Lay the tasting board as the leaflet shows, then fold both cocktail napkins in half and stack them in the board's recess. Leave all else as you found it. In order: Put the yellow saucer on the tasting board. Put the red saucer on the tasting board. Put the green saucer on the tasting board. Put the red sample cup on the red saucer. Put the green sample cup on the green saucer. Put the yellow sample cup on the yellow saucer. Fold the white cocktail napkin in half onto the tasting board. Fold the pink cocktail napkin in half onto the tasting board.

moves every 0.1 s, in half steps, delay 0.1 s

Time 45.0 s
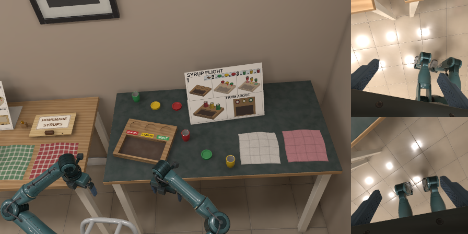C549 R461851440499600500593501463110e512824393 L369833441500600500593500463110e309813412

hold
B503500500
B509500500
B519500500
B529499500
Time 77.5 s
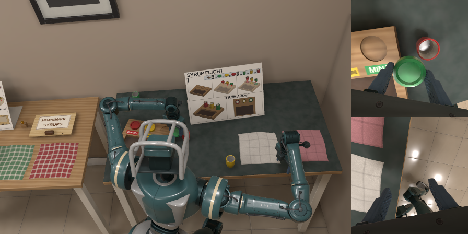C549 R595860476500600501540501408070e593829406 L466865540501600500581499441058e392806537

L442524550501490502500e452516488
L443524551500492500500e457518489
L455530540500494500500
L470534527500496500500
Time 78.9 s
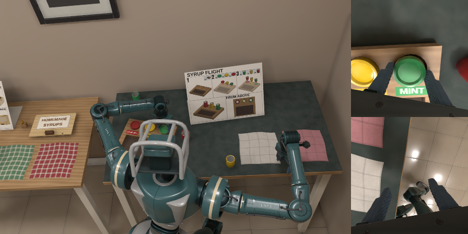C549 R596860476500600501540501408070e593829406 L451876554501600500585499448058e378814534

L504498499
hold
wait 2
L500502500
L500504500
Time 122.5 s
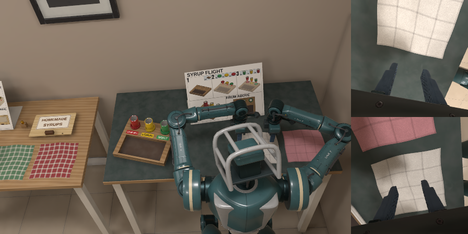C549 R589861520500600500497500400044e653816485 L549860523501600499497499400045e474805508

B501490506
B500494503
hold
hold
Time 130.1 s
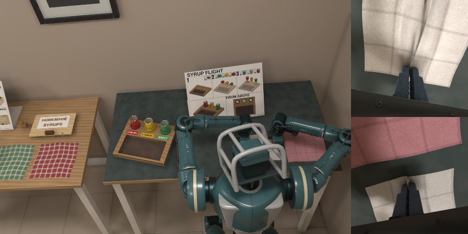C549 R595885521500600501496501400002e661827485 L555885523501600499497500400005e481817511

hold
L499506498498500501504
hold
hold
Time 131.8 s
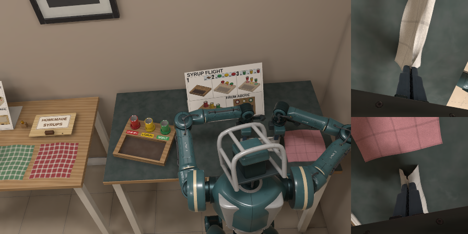C549 R595864521500600500496500400002e659818485 L555865523501600499497499400003e481808509

R498460501 L499460498e499476491
R498466501 L500466500
R500476500 L500476500
R500484500 L500480500
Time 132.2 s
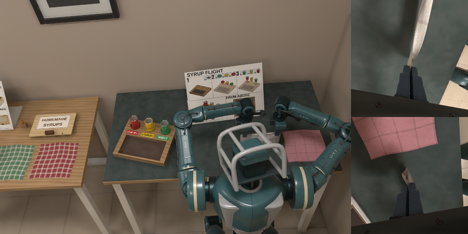C549 R594856521500600500497500400002e658815485 L555856522501600499497499400003e481803507

R500492500
L500496500
hold
hold
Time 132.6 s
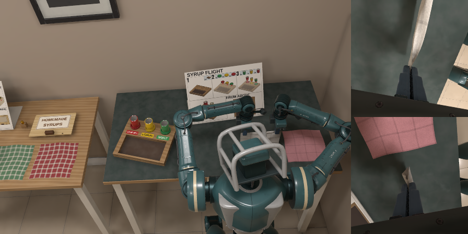C549 R594854521500600500496500400002e658814485 L555853522501600499497499400003e481802507

hold
hold
hold
hold
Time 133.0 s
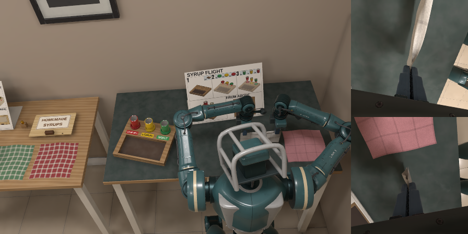C549 R594854521500600500496500400002e658814485 L555853522501600499497499400003e481802507

hold
hold
hold
hold
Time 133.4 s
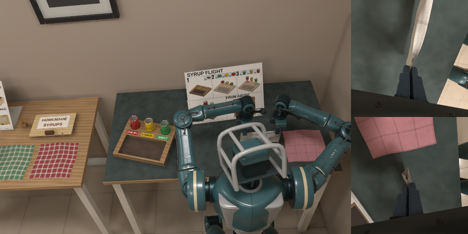C549 R594854521500600500496500400002e658814485 L555853522501600499497499400003e481802507

hold
hold
hold
R487498502 L485500503
R471498504 L469498505500502500500
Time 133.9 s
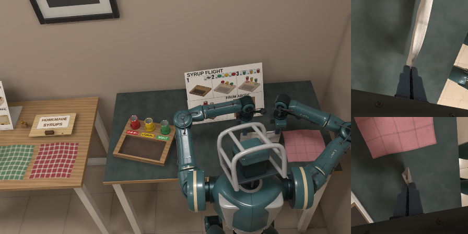C549 R594854521500600500496500400002e658814485 L555853522501600499497499400003e481802507

R451498508 L447498509
R441498511 L435496510
R432498512500502500500e447484536 L431498513e438500486
R429500512e444482536 L429498515
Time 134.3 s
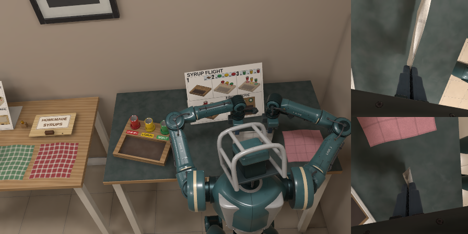C549 R584853523500600500496500400002e651812491 L544853524501600499496499400003e472804506

R427500511 L429498515
R429498512 L429498515
R429498512 L431500513501502502500
R428496510501502502500 L432500512
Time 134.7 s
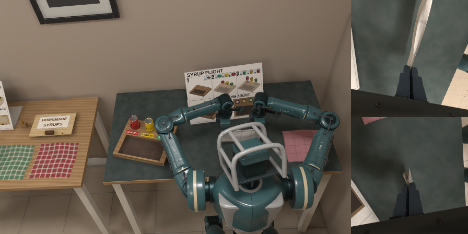C549 R569853526501600500496500400002e639809498 L529853527501600499496499400003e460804502

R428496510 L434500511
R429496512 L435498513
R432494512 L435498513e456506473
R434494511 L432500512498502501500e456508470
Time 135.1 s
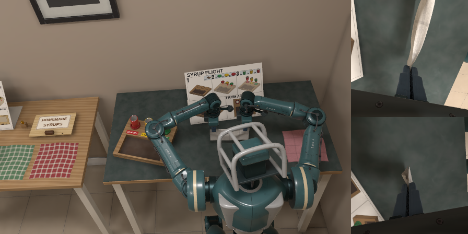C549 R554852528500600500495500400002e626808503 L515852530501600500496500400003e449807497

R433494509500502500500 L429500512e455510469
R435498510 L427500511e456514470
R441500508 L435496510500500500500e462510471
R450502506 L448496506
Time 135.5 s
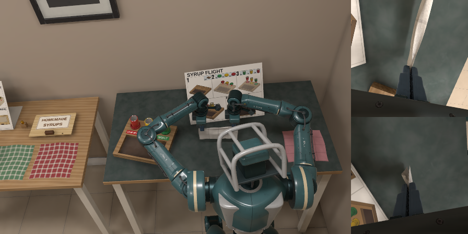C549 R541851530501600500494500400002e612807506 L501852532501600499495499400003e440809491

R462500505 L462496505
R474500504 L474498504
R485500503 L487498502
hold
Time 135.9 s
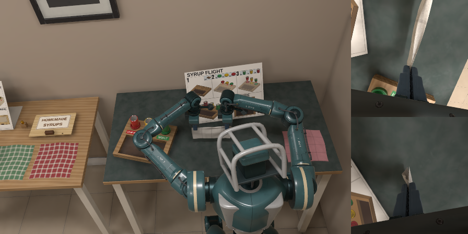C549 R533851531501600500494500400002e603807506 L493852533501600499495499400003e436811488

hold
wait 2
B500502500
B499504499
B499507498
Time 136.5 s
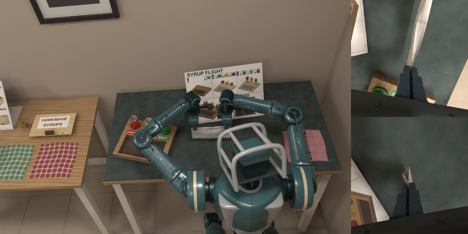C549 R533851531500600500494500400002e602807507 L493851533500600499495499400003e435811487

B498510497
B498514496
B497517495
B497520495
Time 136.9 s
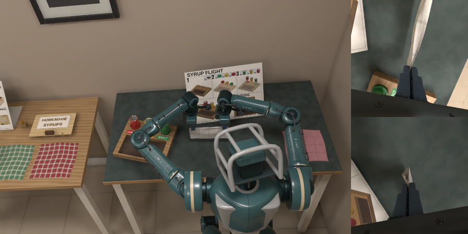C549 R530851531500600500493500400002e599807505 L490851533500600499494499400003e432811488

B496522494
B496525494
B495527493
B495529492
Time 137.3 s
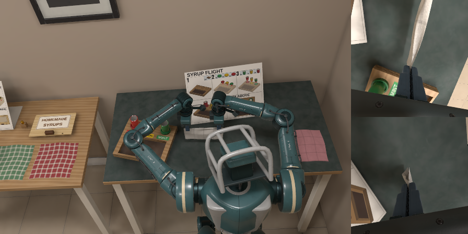C549 R523851530500600500491500400002e591807503 L483851533500600499492499400003e424811488

B495532491
B494534491
B494536491
B494537490
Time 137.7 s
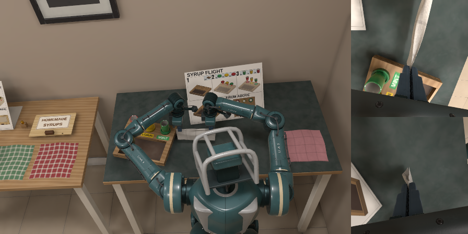C549 R512851528500600500489500401002e580807500 L472852532500600499490499401003e413811489

B494538489
B493539489
B493541489
B493542489
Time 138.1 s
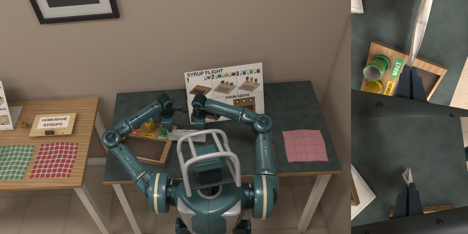C549 R500851527500600500486500401002e567807497 L460852532500600499487499401003e399811491

B494542489
B493541489
B493541489
B493541489
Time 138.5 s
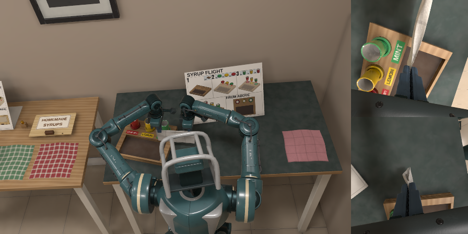C549 R486851526500600500483500401002e552807494 L446852533500600499484499401003e384811493

B494541489
B494540489
L500500500 B494539489
B493537490
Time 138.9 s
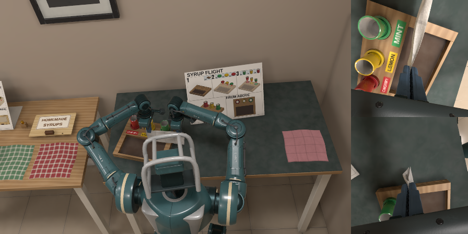C549 R472851526500600500480500402002e537807491 L433852533500600499480499402003e369811496

B494535491
B494534491
B495532491
B495530492
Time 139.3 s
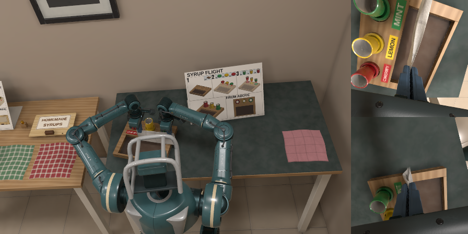C549 R460851525500600500477500403002e524807489 L421851534500600499478499403003e356811499

B495528493
B496525493
B496523494
B497520495
